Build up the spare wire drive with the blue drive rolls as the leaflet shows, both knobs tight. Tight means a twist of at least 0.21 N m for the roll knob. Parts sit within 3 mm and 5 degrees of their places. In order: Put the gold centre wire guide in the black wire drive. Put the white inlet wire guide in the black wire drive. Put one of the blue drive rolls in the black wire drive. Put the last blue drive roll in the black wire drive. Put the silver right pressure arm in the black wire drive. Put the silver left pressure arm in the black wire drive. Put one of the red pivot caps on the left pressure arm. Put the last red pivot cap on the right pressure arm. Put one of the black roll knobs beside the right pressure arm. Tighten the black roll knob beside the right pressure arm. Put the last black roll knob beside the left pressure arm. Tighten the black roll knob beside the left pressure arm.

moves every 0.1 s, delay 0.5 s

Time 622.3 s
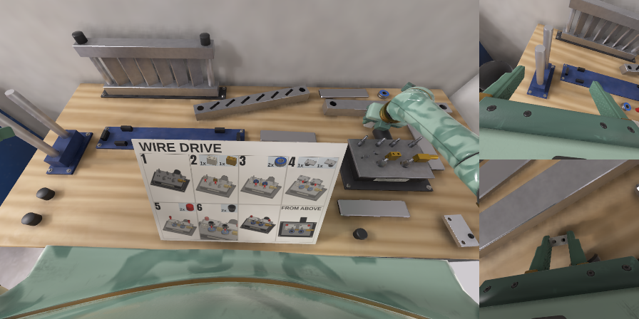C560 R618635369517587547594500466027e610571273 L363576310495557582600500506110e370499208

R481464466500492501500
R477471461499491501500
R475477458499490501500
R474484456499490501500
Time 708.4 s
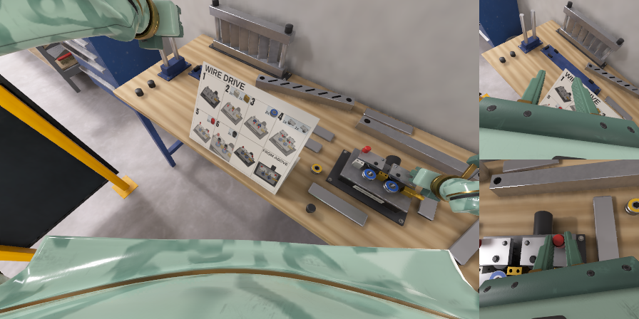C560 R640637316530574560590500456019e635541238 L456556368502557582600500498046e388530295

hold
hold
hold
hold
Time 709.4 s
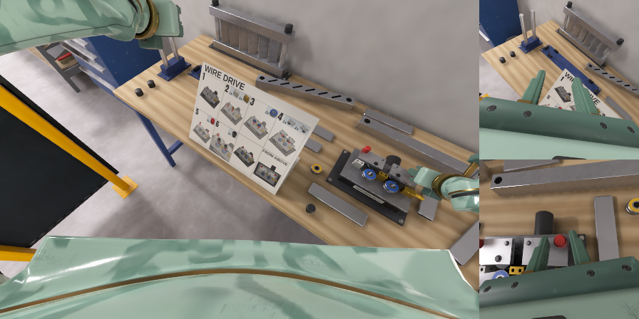C560 R639637316530574560590500456034e635541238 L456556368502557582600500498046e388530295

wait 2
R500500500
hold
R500490500
R500473500
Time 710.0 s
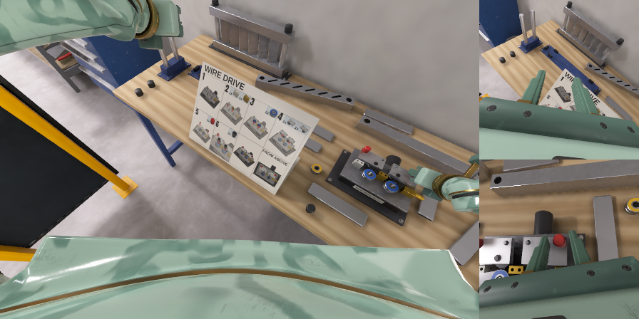C560 R640636316530574560590500456034e635541238 L456556368502557582600500498046e388530295

R503469491501504499500
R509479474502511499500
R514492463503516498500
R516500459503518498500
R516503459503519498513
R515505458503519497500
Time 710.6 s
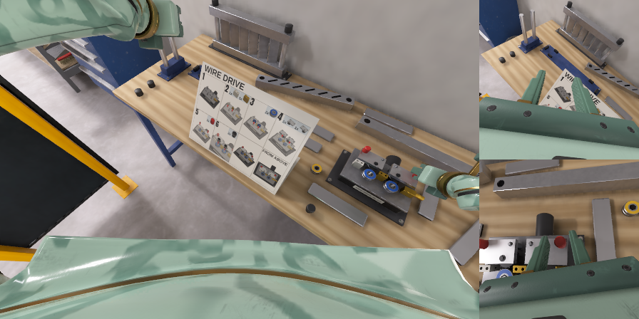C560 R640629316530574560589500455034e636536233 L456556368502557582600500498046e388530295

R515507457502519497500e500501493 Le500501500
R515507457502519497500
R515508458502519497500
R515509457501519497500
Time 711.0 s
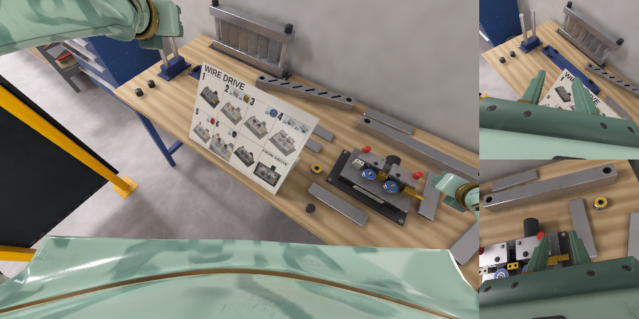C560 R646626300546571553576500435036e636531227 L456556368502557582600500498046e388530295

R514509457501518497500
R514510457501518497500
R514511457500519496500
R514512456500519496500
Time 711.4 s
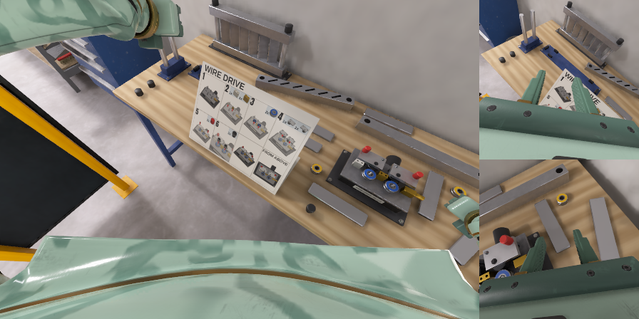C560 R653629281562567540554501416047e636531225 L456556368502557582600500498046e388530295

R513514456500519497500
R513516457500519497500
R512518461500517497500
R510521466499515497500
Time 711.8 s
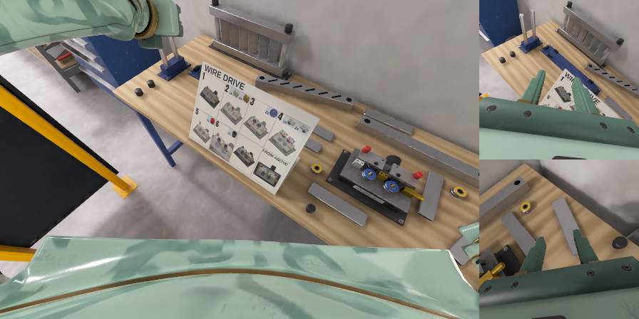C560 R659633262574563523529501404047e636533226 L456556368502557582600500498046e388530295

R506518477499511498500
R502510489
hold
hold
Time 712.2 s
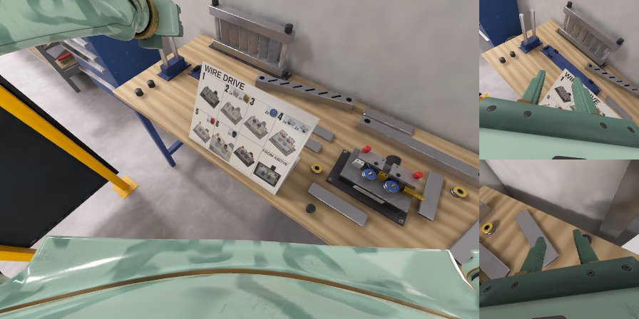C560 R665640244580559501501500400047e636539230 L456556368502557582600500498046e388530295

hold
hold
R503508500
R507516499
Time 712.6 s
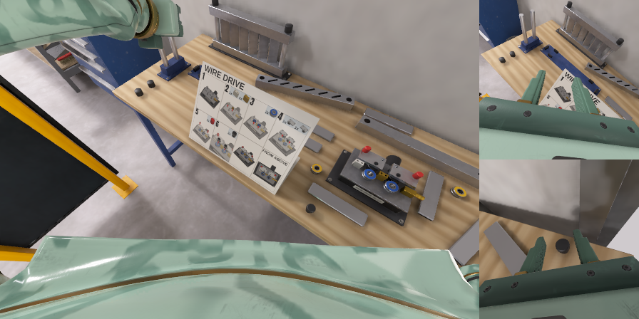C560 R668646235581557491488500401047e635543233 L456556368502557582600500498046e388530295

R506517499
R503514500
R501512500
R501511500
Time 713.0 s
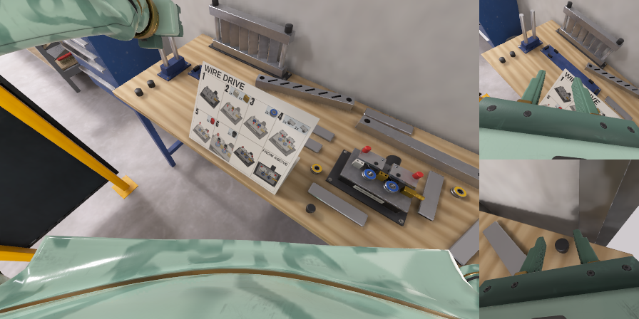C560 R668647235581557490488500401047e635545234 L456556368502557582600500498046e388530295

R500507500
hold
hold
R500499500500500500460
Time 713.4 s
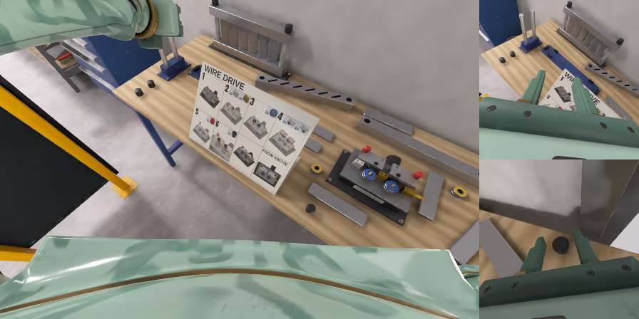C560 R670654235581557490488500401047e634551238 L456556368502557582600500498046e388530295

R500500500500500500460
R500500500500500500465
hold
hold
hold
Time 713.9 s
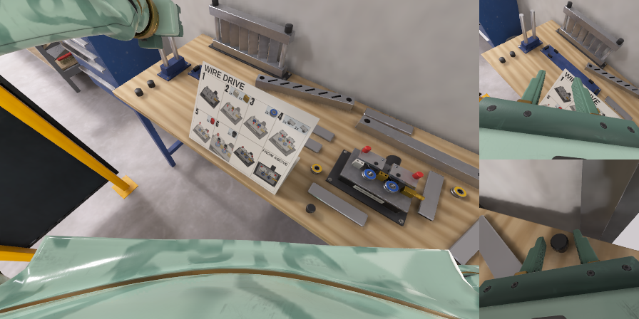C560 R670656235581557490488500401047e633552238 L456556368502557582600500498046e388530295

R500489500
R498478502500499500500
R490473516501493500500
R481473531500487500500
R476477541500484499500
R473480545500482499500
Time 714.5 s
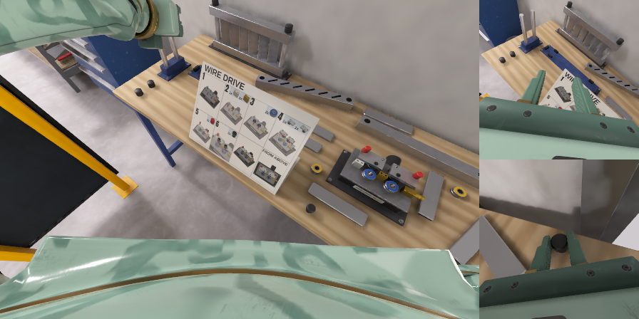C560 R670655235581557490488499401026e634551238 L456556368502557582600500498046e388530295

R471483546501481500500
R471485545501481500500
R471486547500481499500
R471487547500481499500
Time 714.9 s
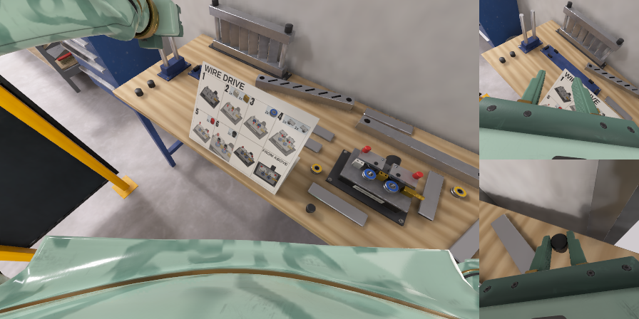C560 R664644244582558501501499400026e636542233 L456556368502557582600500498046e388530295

R470488546500481500500
R470488546501481500500
R469490545501481500500
R469492545500482501500
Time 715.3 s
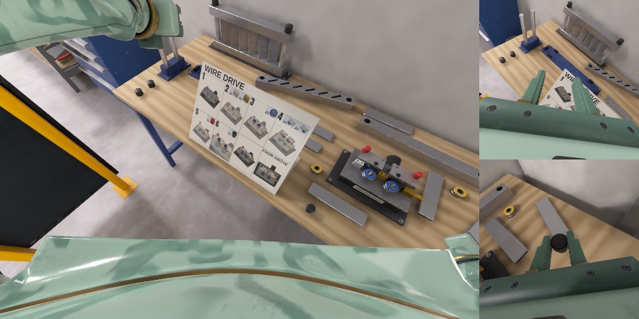C560 R652637264578558523528500404026e636541233 L456556368502557582600500498046e388530295

R469493545500482500500
R470496543500482500500e498505515
R474502538500484501500e496507518
R479507530500487501500
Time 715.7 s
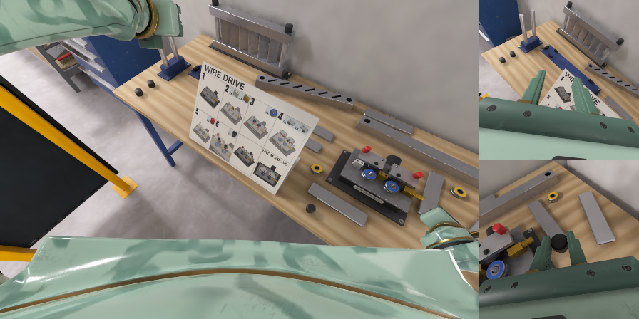C560 R639631284569557544554500416026e635542236 L456556368502557582600500498046e388530295

R488507516501492500500
R496502504
hold
hold
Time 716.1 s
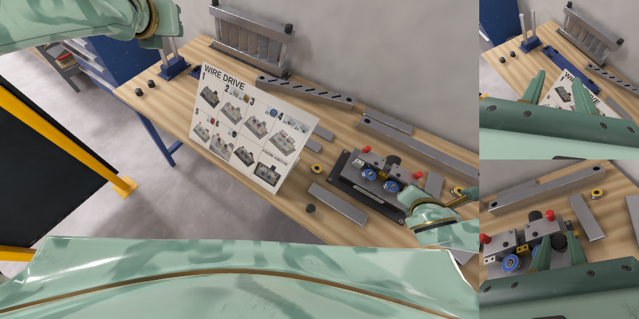C560 R625629304555557561574499433026e634545242 L456556368502557582600500498046e388530295

R499501498
R498502497
R499503498
R500505500
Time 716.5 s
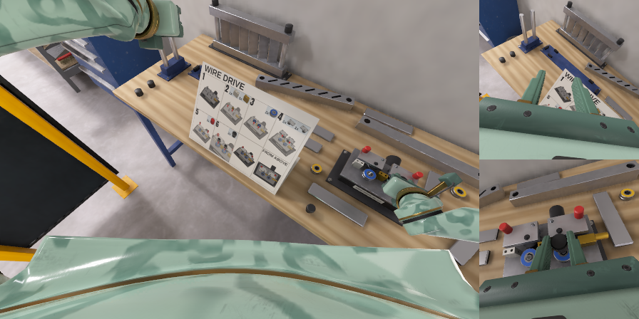C560 R621632310549557566580500441026e633547245 L456556368502557582600500498046e388530295

R500508501
R500510500
R499507499499500501500
hold
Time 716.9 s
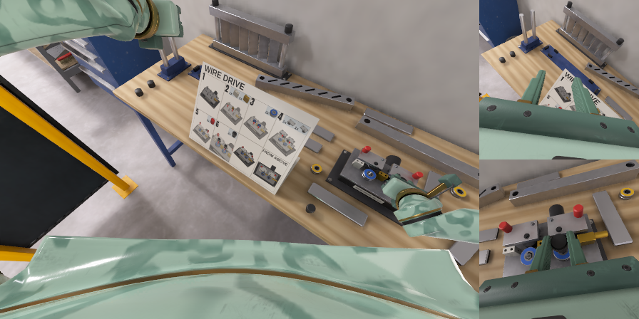C560 R621632309549557566580500440026e633547245 L456556368502557582600500498046e388530295

hold
hold
R499502499499500501510
R499502499499500501509
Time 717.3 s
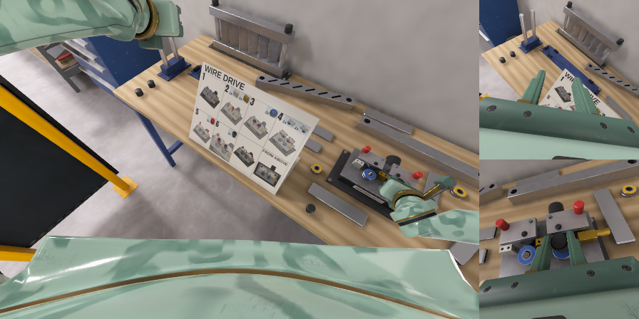C560 R621636309549557566580500441026e633549247 L456556368502557582600500498046e388530295

hold
hold
R500499499499500501500
R501500499494500504500
R501502500488500508500
